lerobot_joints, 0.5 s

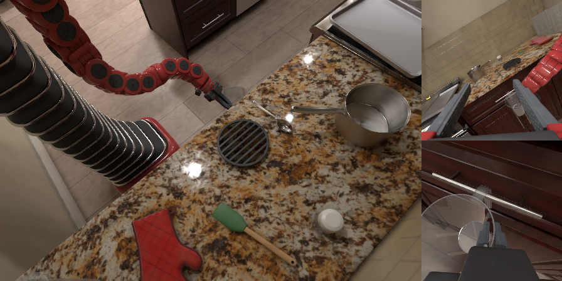R joints -13 -1 18 20 -14 -24 89, 484 -473 761, 26 -71 -65, -93 -36 1, 8. L joints 39 18 -21 8 -118 35 -114, 591 -87 1125, -20 -98 -7, -89 21 -41, 80. Torso joints 782. Camera 101 -927 1680, 20 39 -90, 76 -65 -11
{"right_j1.pos": -12.5, "right_j2.pos": -0.9, "right_j3.pos": 18.2, "right_j4.pos": 19.7, "right_j5.pos": -13.6, "right_j6.pos": -23.7, "right_j7.pos": 88.8, "right_grip.pos": 9, "left_j1.pos": 38.7, "left_j2.pos": 17.6, "left_j3.pos": -21.4, "left_j4.pos": 7.6, "left_j5.pos": -118.3, "left_j6.pos": 34.7, "left_j7.pos": -114.5, "left_grip.pos": 100, "t1.pos": 782.5}

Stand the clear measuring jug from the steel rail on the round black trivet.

{"right_j1.pos": -9.5, "right_j2.pos": -1.6, "right_j3.pos": 19.7, "right_j4.pos": 22.4, "right_j5.pos": -10.0, "right_j6.pos": -26.1, "right_j7.pos": 85.8, "right_grip.pos": 0, "left_j1.pos": 38.7, "left_j2.pos": 17.5, "left_j3.pos": -21.5, "left_j4.pos": 7.7, "left_j5.pos": -118.4, "left_j6.pos": 34.7, "left_j7.pos": -114.4, "left_grip.pos": 100, "t1.pos": 782.5}
